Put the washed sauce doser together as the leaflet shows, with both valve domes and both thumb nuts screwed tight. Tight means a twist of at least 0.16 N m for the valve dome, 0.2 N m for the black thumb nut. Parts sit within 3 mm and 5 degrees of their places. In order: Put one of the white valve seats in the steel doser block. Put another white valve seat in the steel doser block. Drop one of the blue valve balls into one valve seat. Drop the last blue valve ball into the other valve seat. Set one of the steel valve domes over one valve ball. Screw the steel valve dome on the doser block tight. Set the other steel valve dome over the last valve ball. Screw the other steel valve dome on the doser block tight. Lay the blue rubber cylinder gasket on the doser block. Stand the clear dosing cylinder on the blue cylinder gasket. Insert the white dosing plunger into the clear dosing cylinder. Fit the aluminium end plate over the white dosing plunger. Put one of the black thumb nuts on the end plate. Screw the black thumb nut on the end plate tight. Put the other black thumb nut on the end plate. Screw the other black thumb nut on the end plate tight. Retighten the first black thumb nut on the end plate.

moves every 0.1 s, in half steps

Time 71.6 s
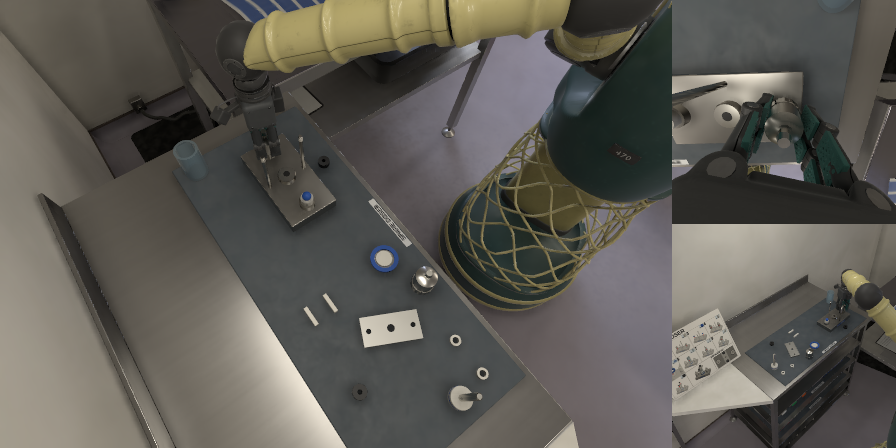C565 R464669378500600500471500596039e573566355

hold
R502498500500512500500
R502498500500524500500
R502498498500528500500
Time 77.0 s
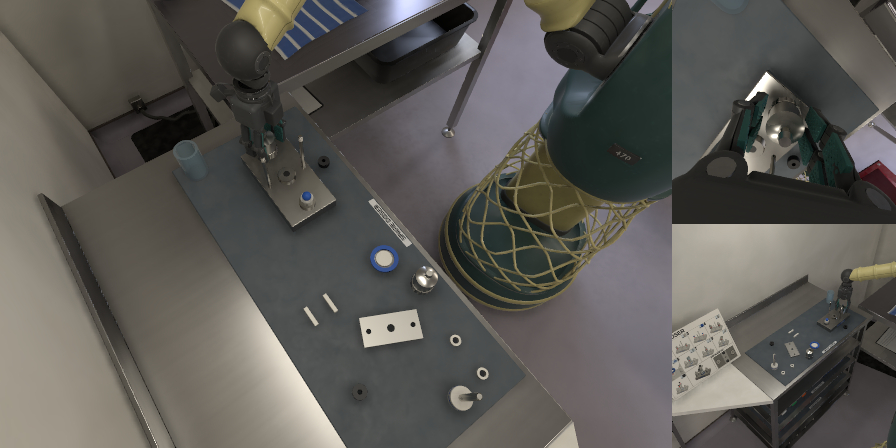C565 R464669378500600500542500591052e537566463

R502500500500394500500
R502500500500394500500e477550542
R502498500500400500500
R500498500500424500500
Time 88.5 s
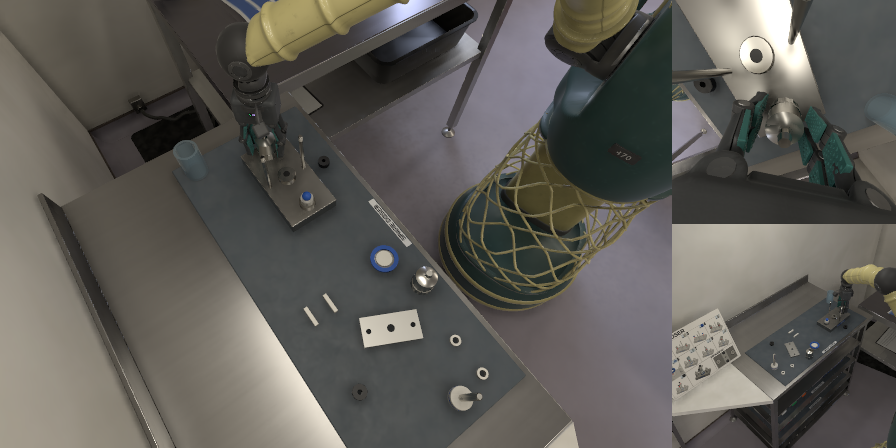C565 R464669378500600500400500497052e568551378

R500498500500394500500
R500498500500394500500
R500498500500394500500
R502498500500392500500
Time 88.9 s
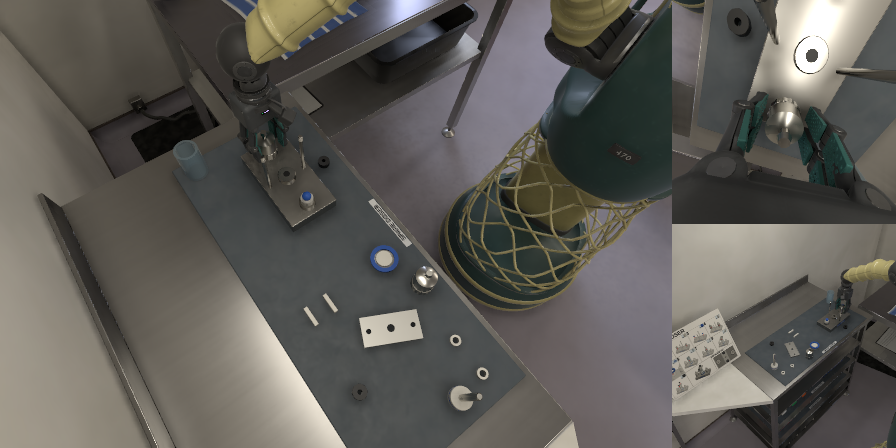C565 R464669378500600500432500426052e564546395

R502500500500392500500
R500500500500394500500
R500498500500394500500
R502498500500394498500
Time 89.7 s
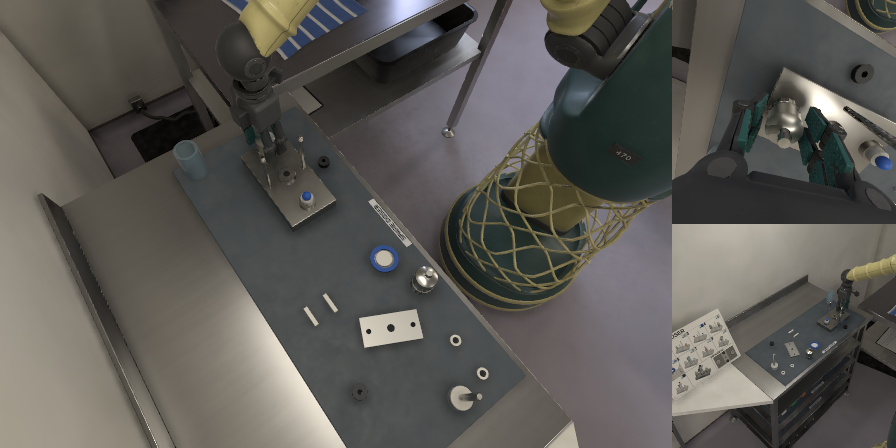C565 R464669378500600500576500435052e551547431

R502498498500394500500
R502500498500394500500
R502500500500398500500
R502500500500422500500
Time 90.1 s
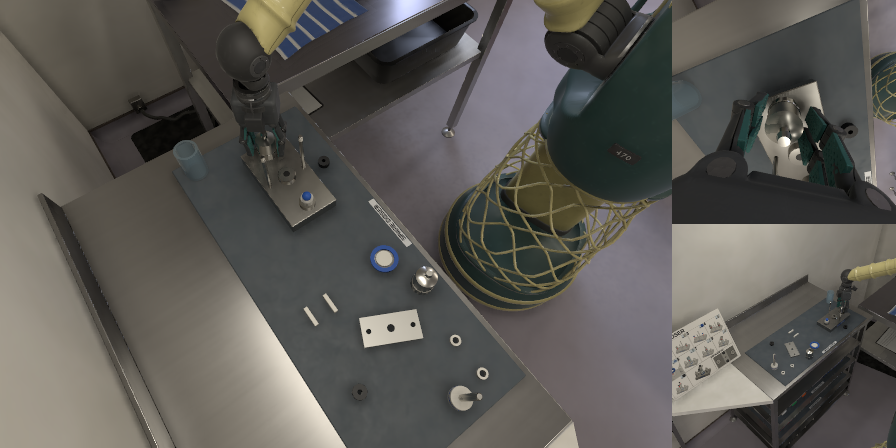C565 R464669378500600500600500508052e545553446

R502498498500452500500e484522537
R502498498500476500500
hold
hold
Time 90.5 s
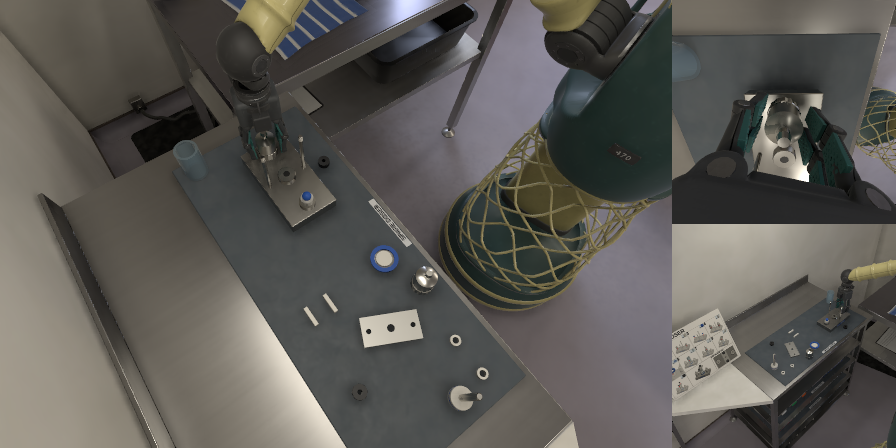C565 R464669378500600500595500532052e542556451

hold
R502498498500502500483
hold
hold
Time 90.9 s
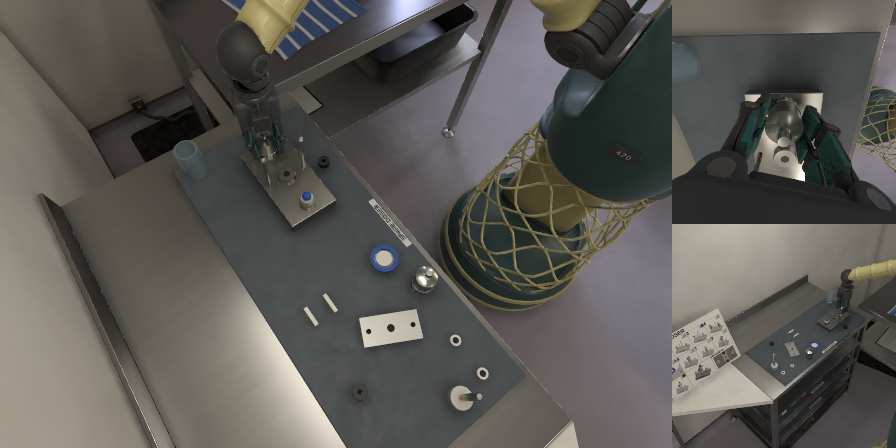C565 R464669378500600500595500531042e542556451

hold
hold
R502498500500500500496
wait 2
R502498500500514500500
R502500500500532500500
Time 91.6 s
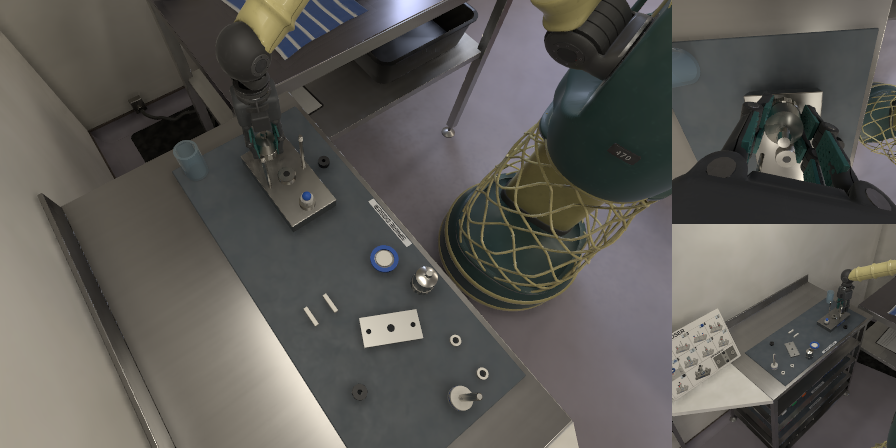C565 R464669378500600500597500524038e543556450

R502500498500552500500
R502500498500566500500
R502498498500562500505
R502498500500546500500
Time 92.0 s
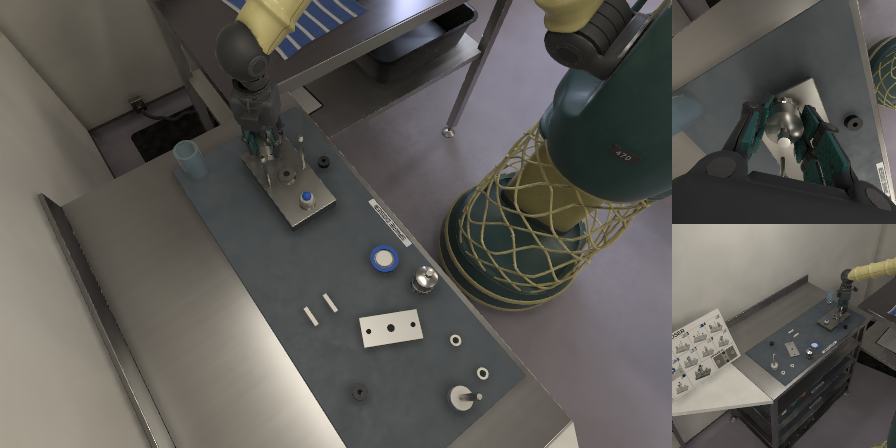C565 R464669378500600500598500483038e546551442

R502498498500524500500
hold
hold
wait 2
R502500498500502500492
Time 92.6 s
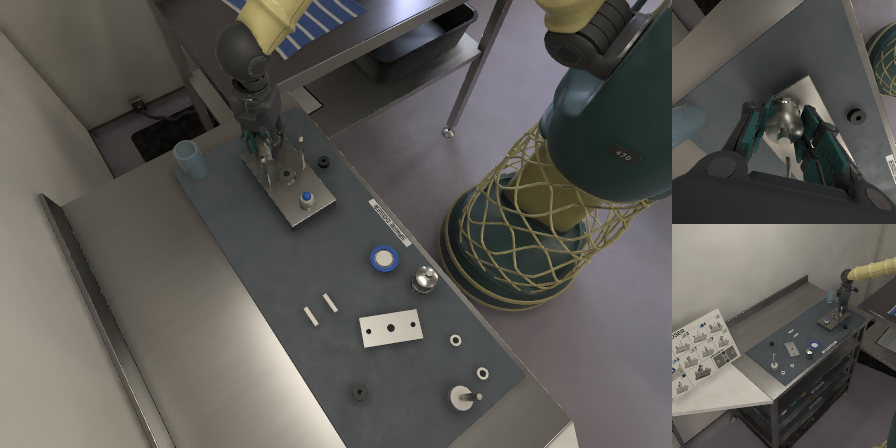C565 R464669378500600500597500476038e547550440

hold
hold
hold
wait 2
R502500498500508500500
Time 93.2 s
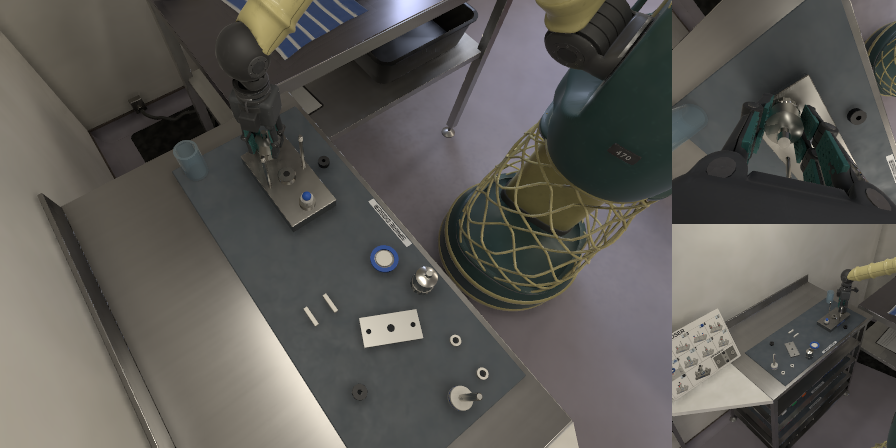C565 R464669378500600500597500476038e547550440

R502498500500516500500
R502498500500522500500
R502500500500520500500
R502500500500514500500
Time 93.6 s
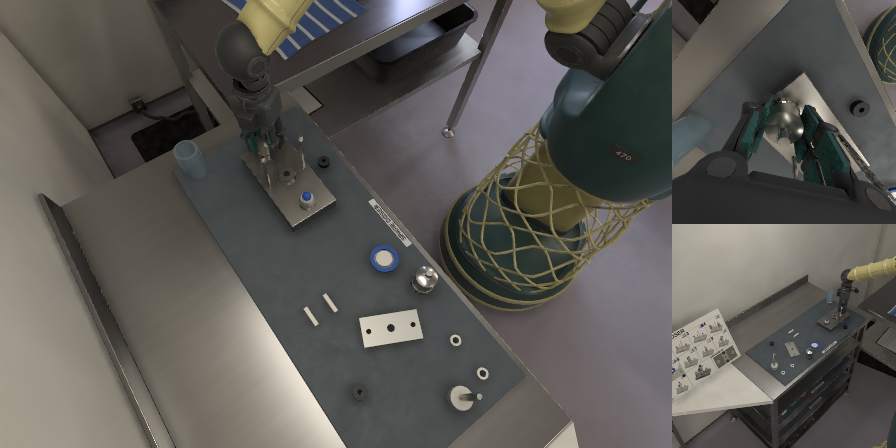C565 R464669378500600500593500464038e548549438

hold
hold
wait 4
R502500500500502500520
hold
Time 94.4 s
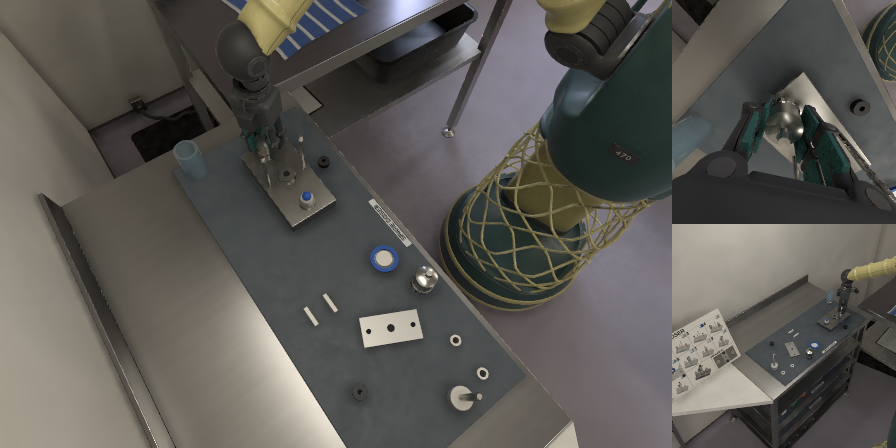C565 R464669378500600500593500464043e548549437

hold
hold
hold
hold
R500488500
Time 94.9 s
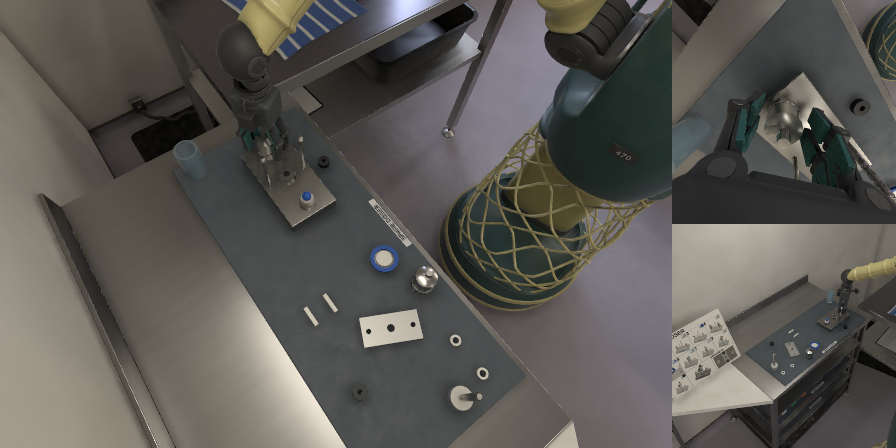C565 R464669378500600500593500463058e549549437

R500476500
R502456500
R502440500
R502424500
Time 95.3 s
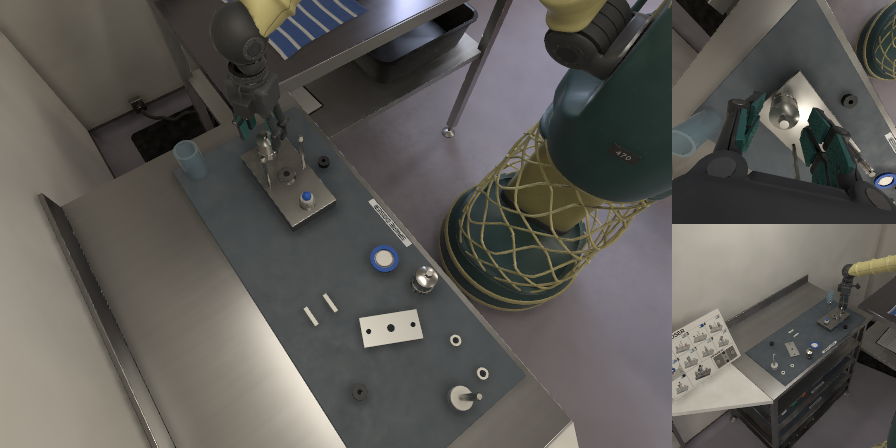C565 R464661378500600500593500463058e552546439

R502414498e525480514
R505412493500498500500e524480512
R512418486500494500500e526480508
R530440471502482500500
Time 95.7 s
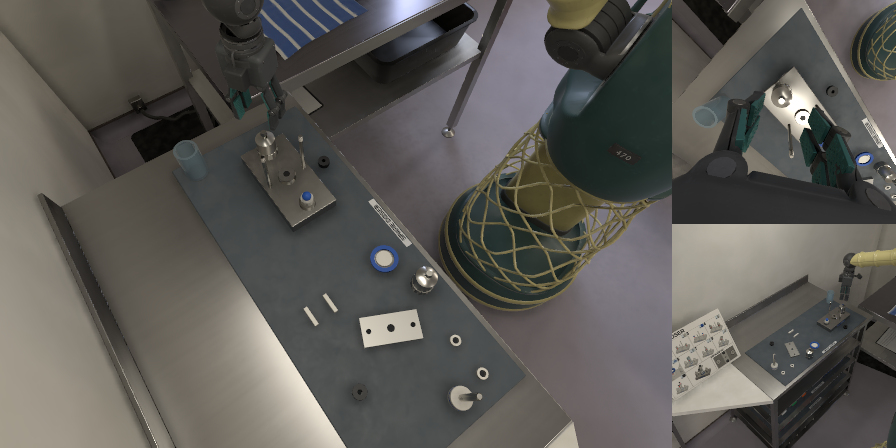C565 R466641376500600500594500466058e557542441

R549462455502472500500
R560486445500466500500
R561496443500464500500
R562500445500464498500
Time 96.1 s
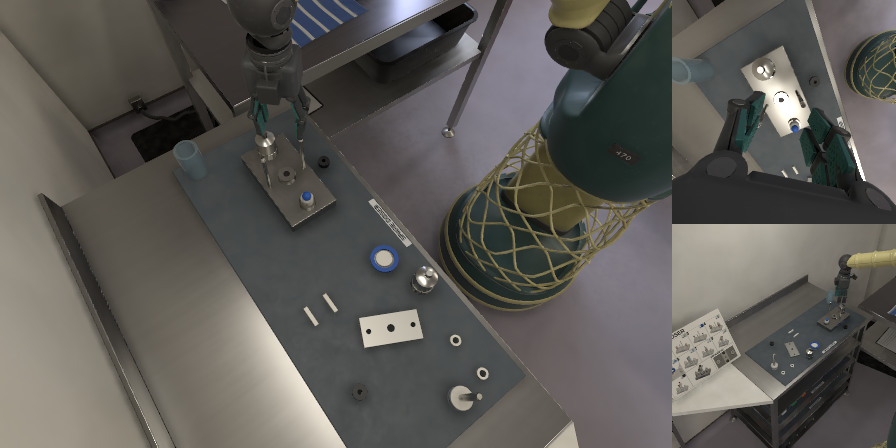C565 R478638365499600500600501491058e562539440

R564498445500464498500
R562498445500464500500
R562498445500466500500
R561502443500466498500e499500496
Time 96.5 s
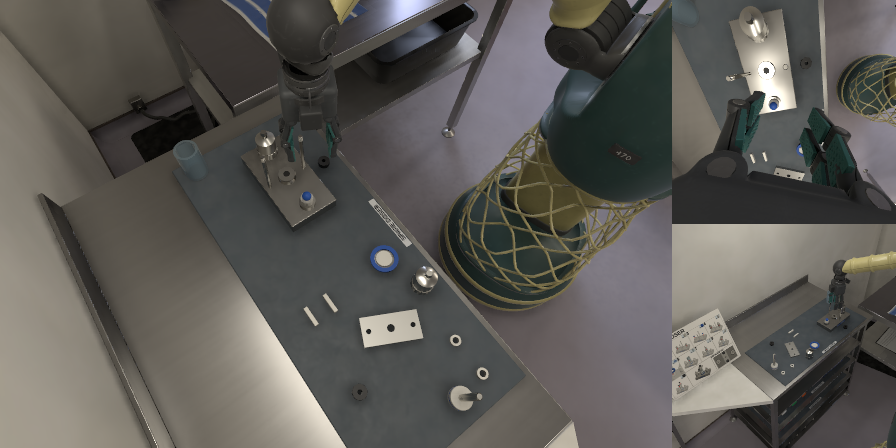C565 R490638354499600501599500514058e564537439

R561506441498464498500
R561512441498464498500
R563514441500466500500
R565512440500466500500
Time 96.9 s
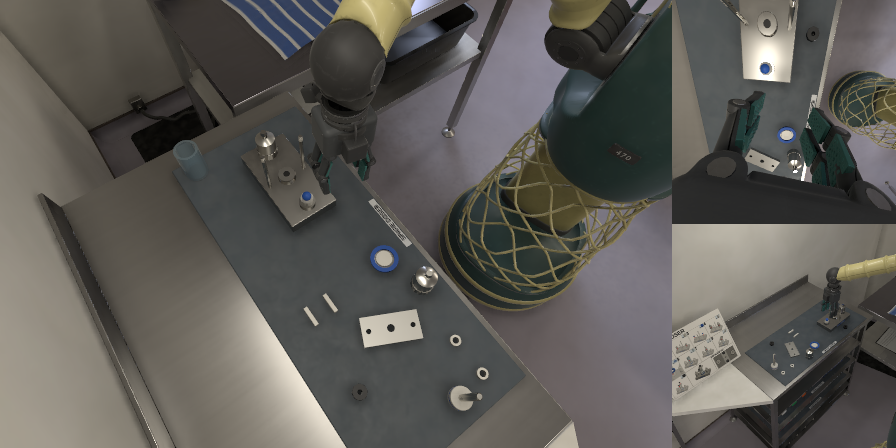C565 R505640340499600501590500543058e564537435

R567514440500466498500
R565514442498466498500
R567516442498466500500
R567516440500466500500
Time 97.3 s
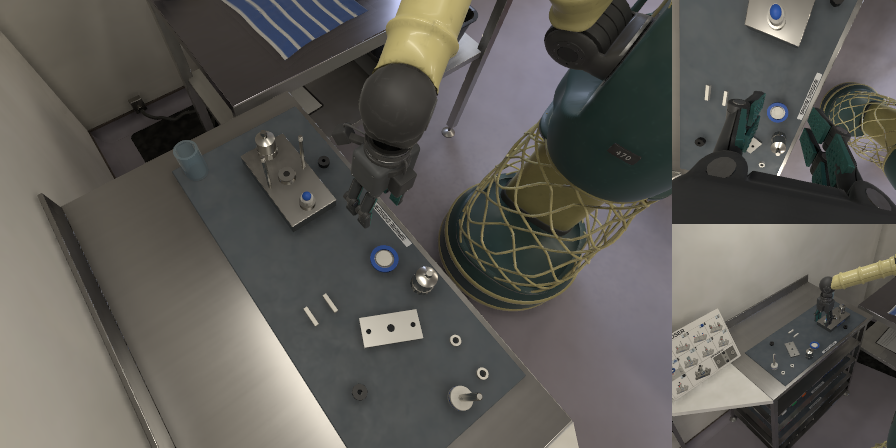C565 R519644328499600500576500565058e564537429

R567516440500468500500
R565518440500468498500
R563518443500466498500e488512467
R566520444498466498500
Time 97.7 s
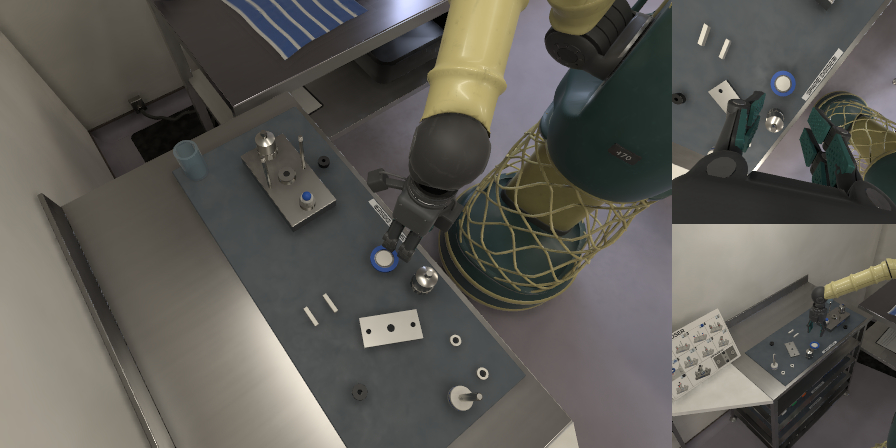C565 R533647315500600501558500582058e564539420

R564526447498468498500
R553544455498472500500
R539564467500476500500
R519580483500482498500
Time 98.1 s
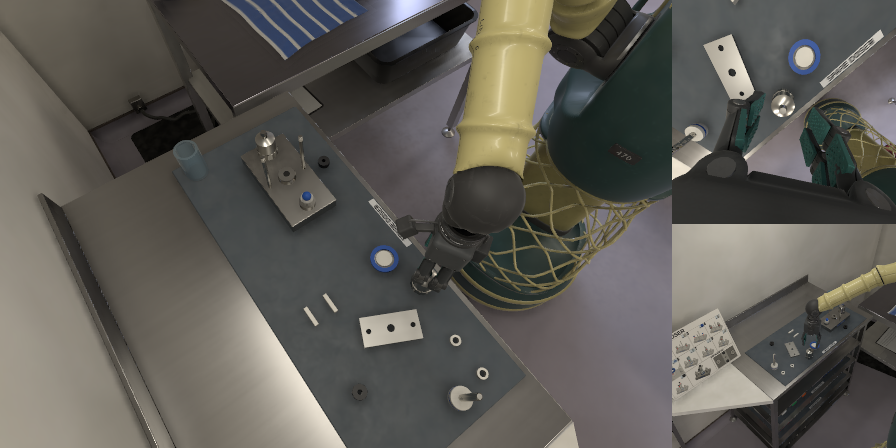C565 R543659306500600501540499592058e562542411

R505586495500488498500
R498580502498492500500
R498566502498494500500
R502546500
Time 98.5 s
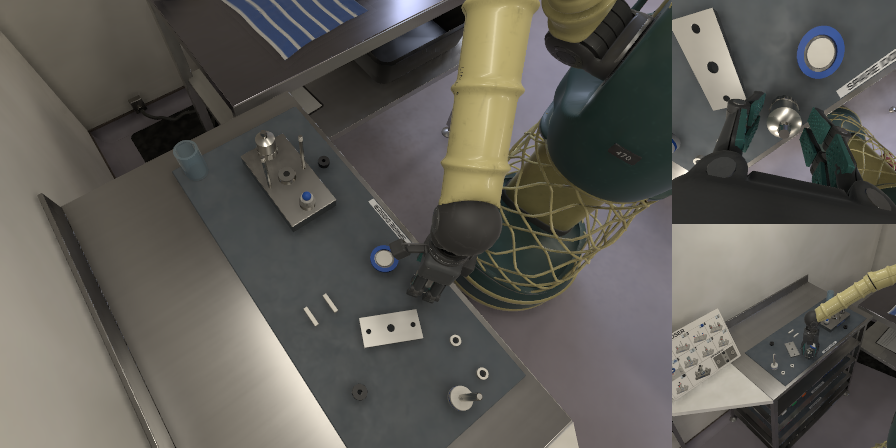C565 R543675306500600500535500594058e557547404

R500528498500498500500
R500512500
hold
hold
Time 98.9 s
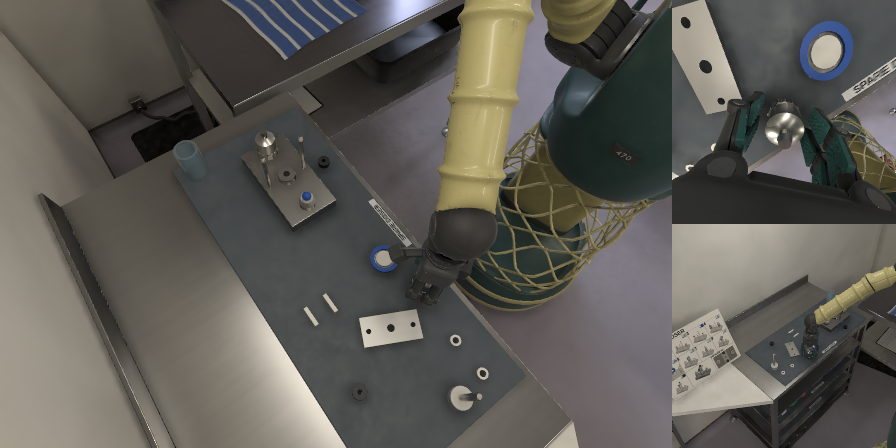C565 R543677306500600500534500594058e556549402

hold
R502500500500500500490
R502498502
hold
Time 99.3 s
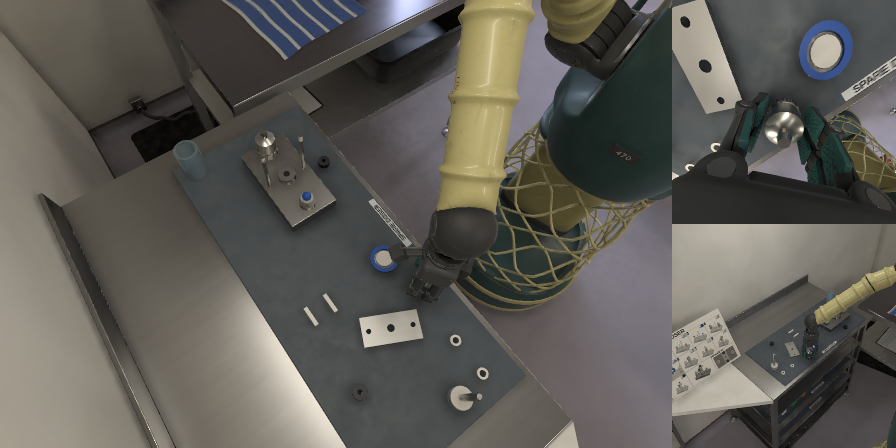C565 R544677306500600500534500594048e556548402

R502498500
hold
hold
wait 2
R500500500500500500460
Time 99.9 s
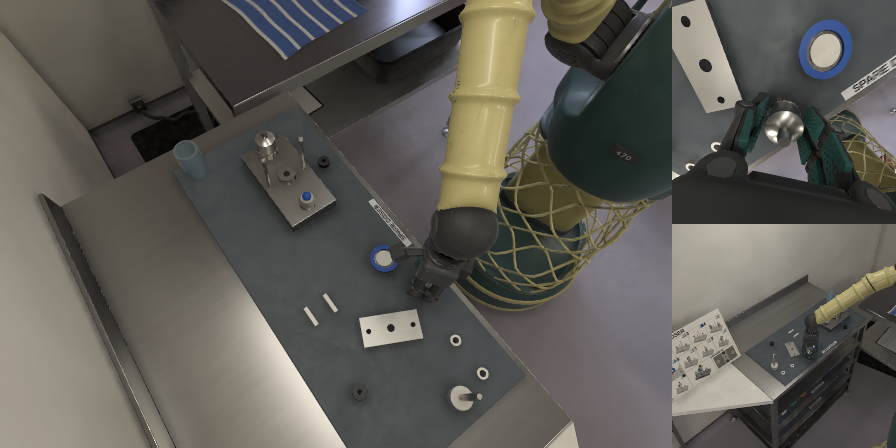C565 R544677306500600500534500594048e557548402

R500500500500500500460
R500500500500500500460
R500500500500500500490
R500500500500500500490
R500500500500500500490
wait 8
R500492500
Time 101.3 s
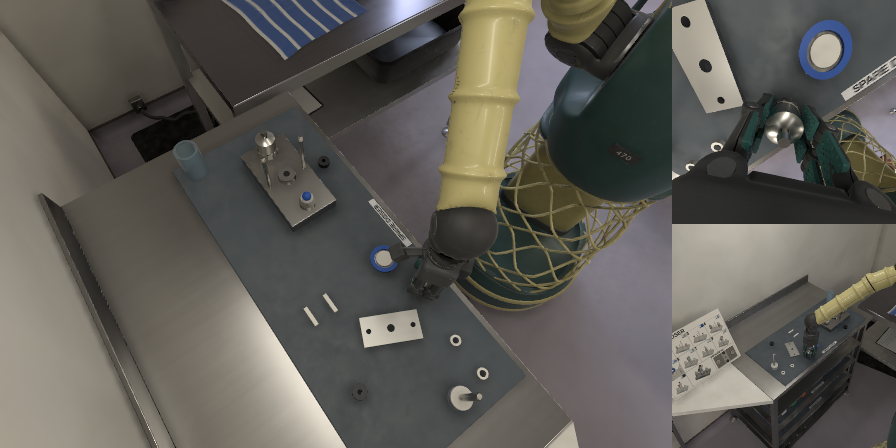C565 R544677306500600500534500594038e556548402

R500480500
R500458500
R502440500
R502426498
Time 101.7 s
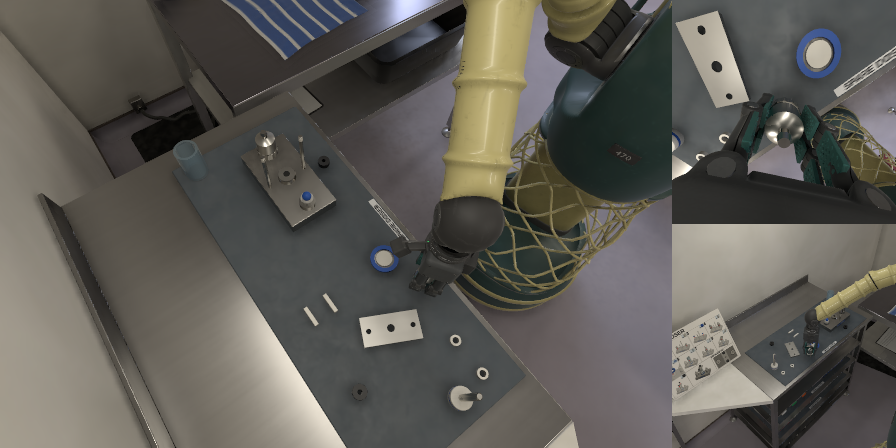C565 R543669306500600500534500594038e558546406

R498420500
R488422510500492500500
R475432520500484500500
R457460534500476500500e469514556
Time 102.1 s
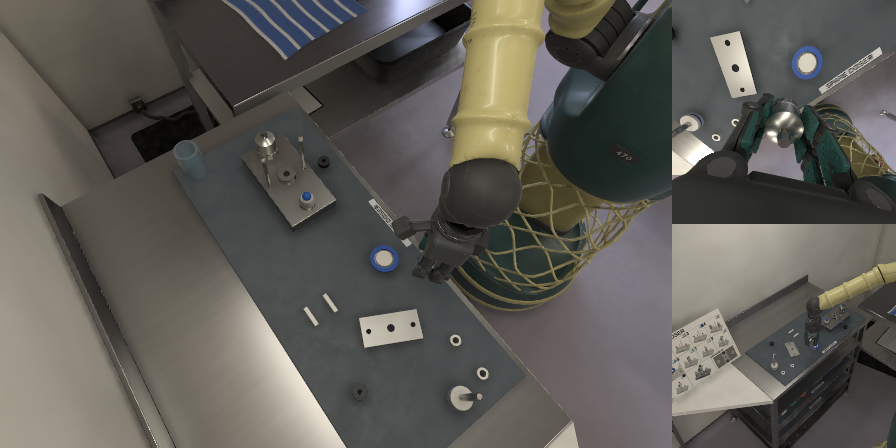C565 R541653308500600500529500596038e559543415

R442486542500468500500
R435498545500464500500
R437498547500464500500
R439496545500464500500
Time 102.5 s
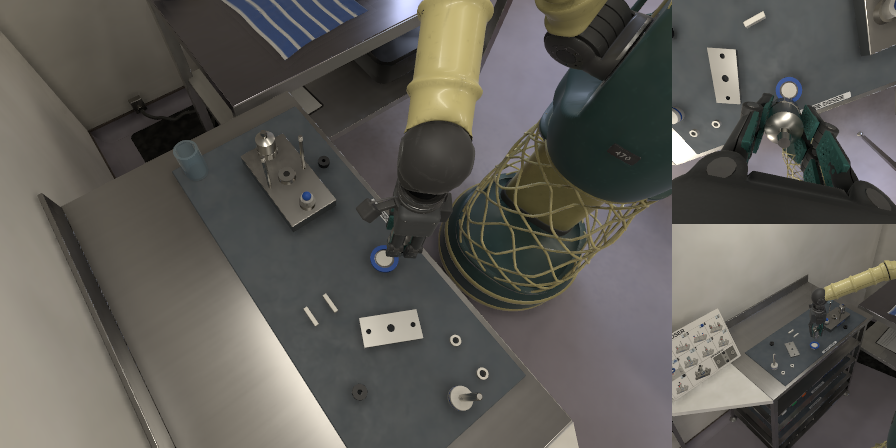C565 R527651318500600499503501600038e549549428

R438498543500462502500
R438500543502462502500
R438502543502464500500
R439498545500464500500
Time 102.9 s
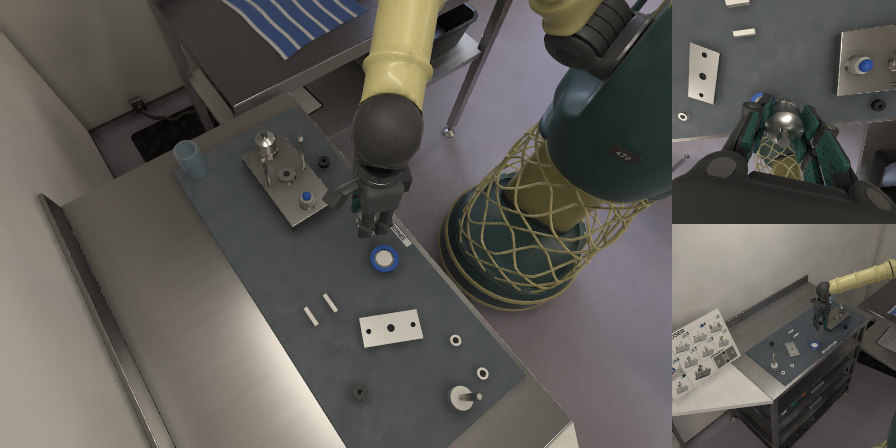C565 R514652327501600500476500597038e542556438

R439496547500464502500
R439496547500464502500
R439496545500464500500e471540547
R437496545500464500500e471542543
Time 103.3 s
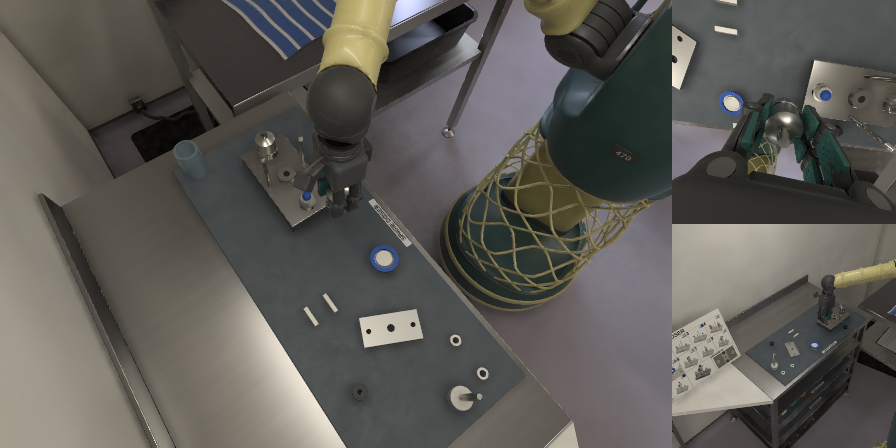C565 R500651337500600500450500587038e535564449

R439500545500464500500
R445518538500468502500
R456540530502474502500
R472554515502484502500
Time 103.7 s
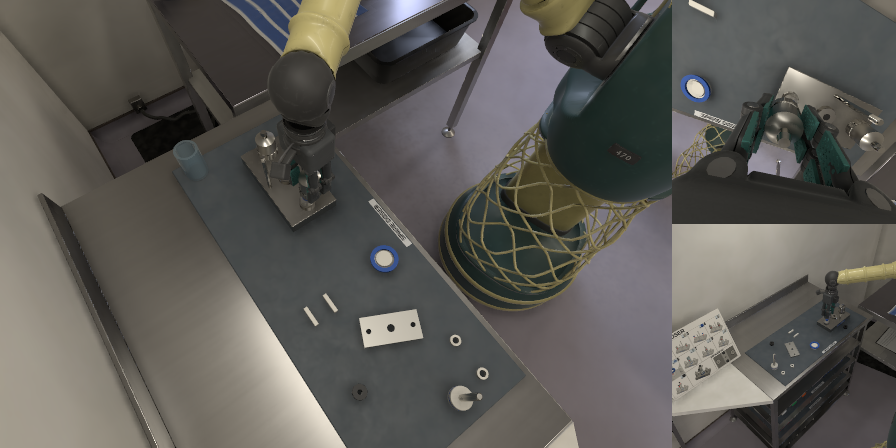C565 R488655346500600500431500572038e530572455

R488556504
R500542500
R502522500
R502508502
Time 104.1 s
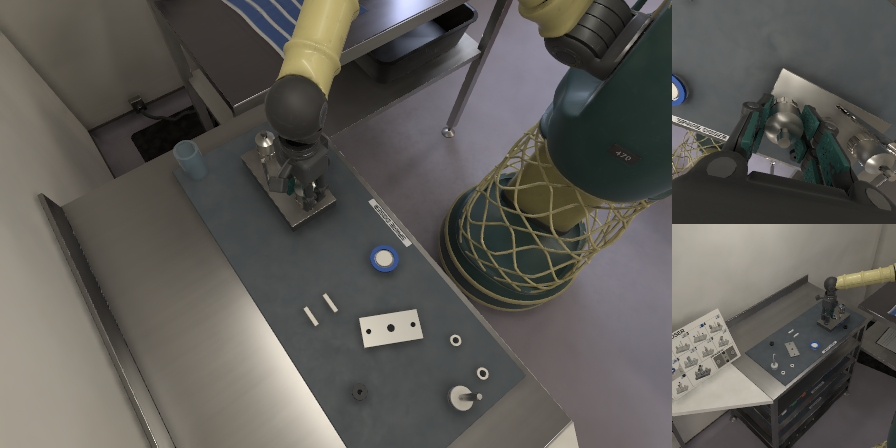C565 R486665346500600501429499571038e528575454

hold
hold
hold
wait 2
R504496497
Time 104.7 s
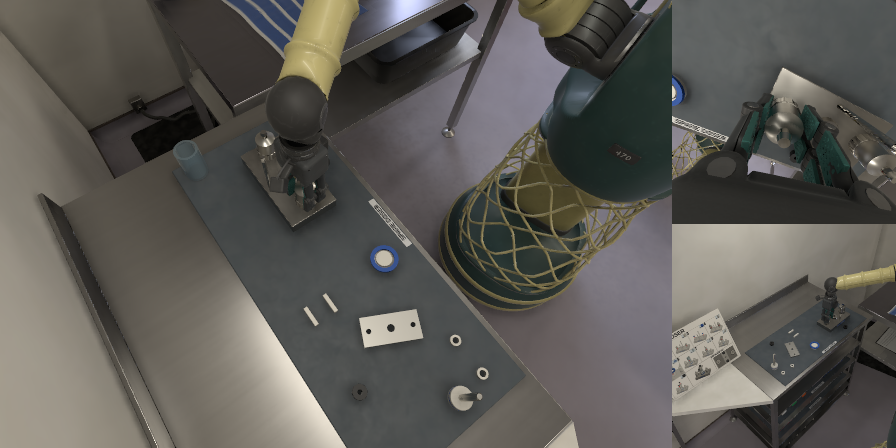C565 R486665347500600500429500571038e528575454

hold
hold
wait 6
R502498500
R504500499
